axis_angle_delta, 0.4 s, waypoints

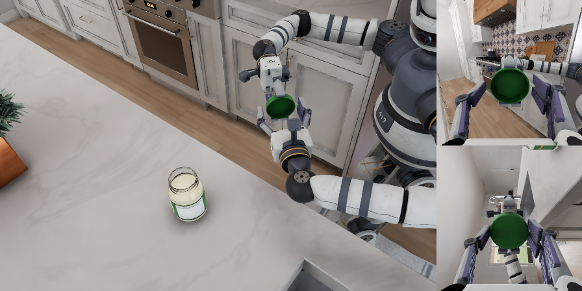R 421 90 157, 0 100 0, 0 0 -100, 70. L 422 111 157, 0 -100 0, -100 0 0, 87. Camera 572 745 762, 1 -67 -75, -99 8 -9

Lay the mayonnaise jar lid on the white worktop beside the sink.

right position: 0.0 0.0 0.1; rotation: 0.46 -0.86 0.23 0.2; gripper: 6.0
left position: 0.0 0.0 0.1; rotation: -0.39 -0.91 0.16 0.2; gripper: 4.7
